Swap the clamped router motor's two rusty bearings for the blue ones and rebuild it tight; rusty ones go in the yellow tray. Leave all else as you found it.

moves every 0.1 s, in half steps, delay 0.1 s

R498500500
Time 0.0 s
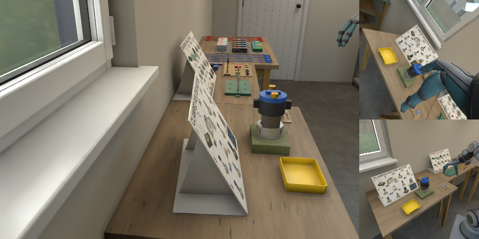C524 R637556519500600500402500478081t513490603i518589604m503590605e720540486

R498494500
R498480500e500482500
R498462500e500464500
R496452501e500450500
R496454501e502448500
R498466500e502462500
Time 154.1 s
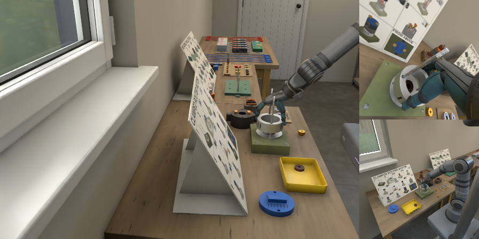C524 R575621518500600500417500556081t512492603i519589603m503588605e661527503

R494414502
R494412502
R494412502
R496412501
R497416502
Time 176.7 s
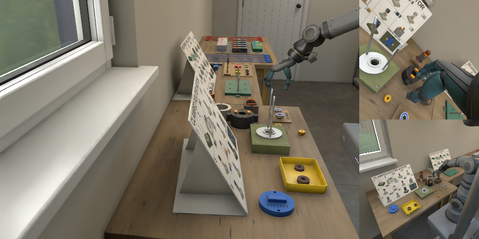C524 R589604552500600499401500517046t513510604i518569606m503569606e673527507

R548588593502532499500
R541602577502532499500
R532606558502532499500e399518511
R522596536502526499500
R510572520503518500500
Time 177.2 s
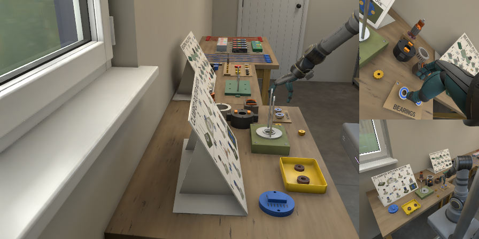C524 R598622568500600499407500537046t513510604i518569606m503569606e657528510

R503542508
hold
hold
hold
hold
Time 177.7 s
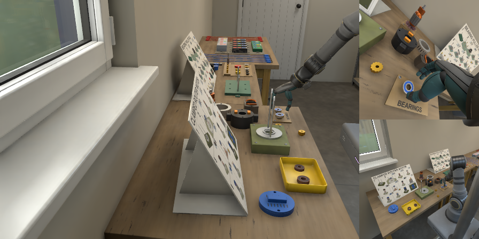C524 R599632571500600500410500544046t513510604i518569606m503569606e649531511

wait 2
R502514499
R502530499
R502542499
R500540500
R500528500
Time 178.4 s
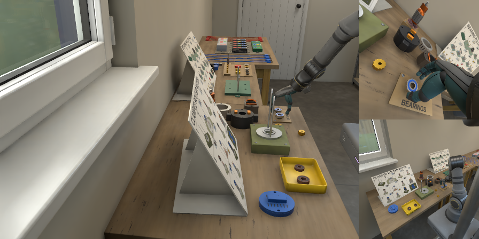C524 R599637570500600500410500544046t513510604i518569606m503569606e646532513

hold
hold
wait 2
Rt500505500i500495500m500495500
hold
Rt500505500i500495500m500495500
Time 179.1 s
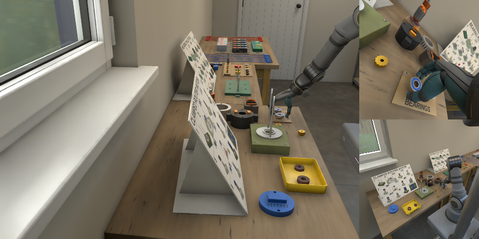C524 R599640570500600500410500544044t513511604i518568606m503568606e642534514

Rt500504500i500494500m500494500
Rt500504500i500494500m500494500
Rt500504500i500494500m500494500
Rt500499500i500499500m500494500
Rt500505499i500496499m500498499
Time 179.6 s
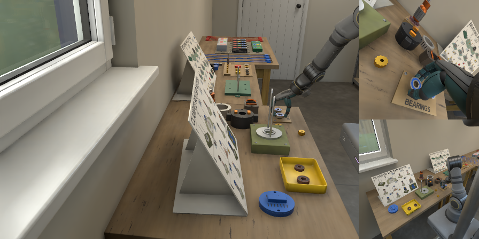C524 R599640570500600500410500544031t513516605i518560606m503559606e642534514

Rt501513497i500492498m500497498
Rt501516497i500491498m500497498
R500496500t501515497
R500488503t501515496i499489497m500494498
R500478503t501515497
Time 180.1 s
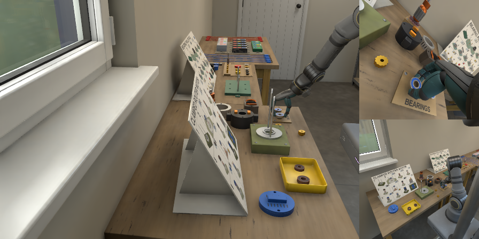C524 R599639570500600500410500544028t513518604i518559605m503559605e643534513

R498472501
R496462495500502500500
R493446488
R489432478499504498500
R485424469499504498500
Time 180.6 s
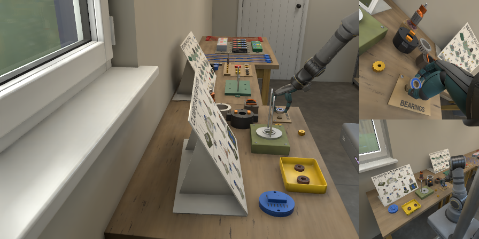C524 R599633570500600500411500545028t513518604i518558605m503558605e649531511

R482424461
R478422457500504500500t501516496
R475416452t501518495i499488497m501494498
R472408448501504502500t501520494i499487496m501493498
R470402442500506500500t501521494i499486496
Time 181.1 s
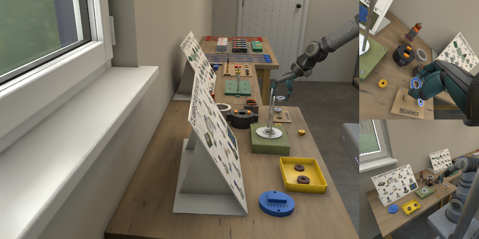C524 R595616561500600499412500547028t513518604i518558605m503558605e669527509

R470398435500506500500
R465398429502506499500
R463400423
R459404416500504500500
R456414413497506500500
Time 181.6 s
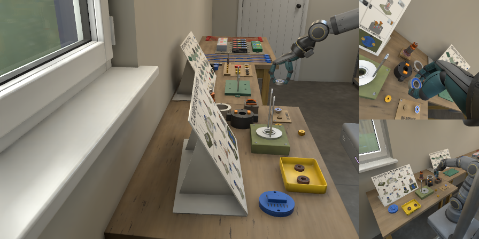C524 R588594546500600501413500550027t513518604i517558605m503558605e680528503

R456430409497506500500
R456454409
R460490418500504500500
R465526432500504500500
R472568448500506500500
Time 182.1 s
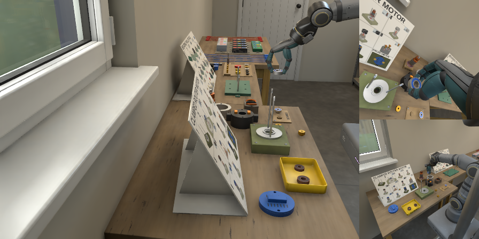C524 R579581527500600500415500553027t513518604i517558605m503558605e679527501

R479598461
R487620475498504501500
R493628488
R498632497
R500630500
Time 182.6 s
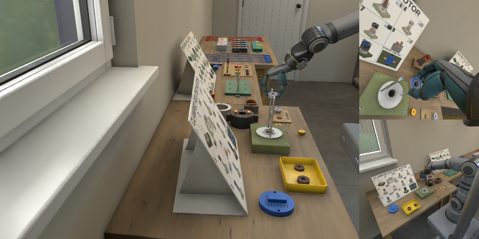C524 R575601519500600500417500556027t513518604i517558605m503558605e671527501

R500620500
R500606500
R500580500
R500554500
R500528500
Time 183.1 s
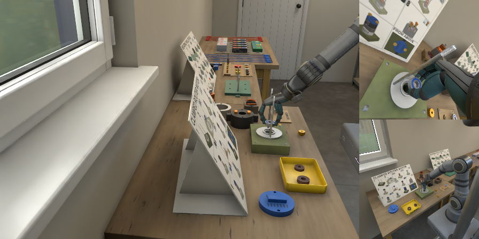C524 R575626519500600500417500556027t513518604i517558605m503558605e657528504

hold
hold
R500500503
hold
hold
hold
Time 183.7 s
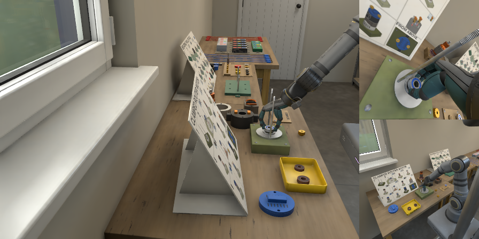C524 R575630518500600500417500556027t513518604i517558605m503558605e654528504

R498500501
R498502501
R498506501
R500508500
R500508500
hold
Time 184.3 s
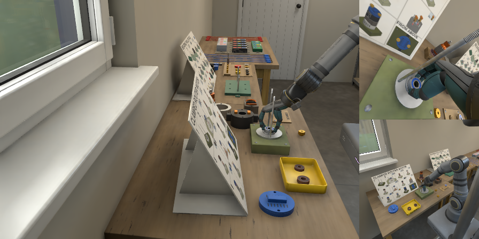C524 R575631518500600500417500556027t513518604i517558605m503558605e654529505

hold
hold
Rt500515496i500490497m501494498
R500500503t500505499i500496499m500498499
R498498501t500499500i500501500m500501500
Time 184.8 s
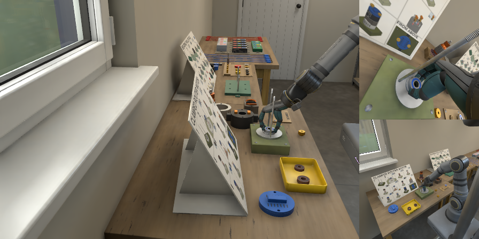C524 R575631518500600500417500556028t513518604i518558605m503558605e653529505

R498496501t500499500i500502500m500502500
R498494501t500499500i500502500m500502500
R501490502t500498500i500502500m500502500
R501486502t500495500i500505500m500506500
R500484500t500496500i500505500m500506500
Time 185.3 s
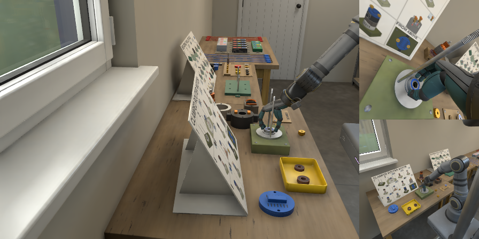C524 R575630518500600500417500556034t512515604i518562605m503561605e654529505

R498488501
hold
Ri500501500
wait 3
Rt500506500i500494500m500494500
Rt500512500i500489500m500489500
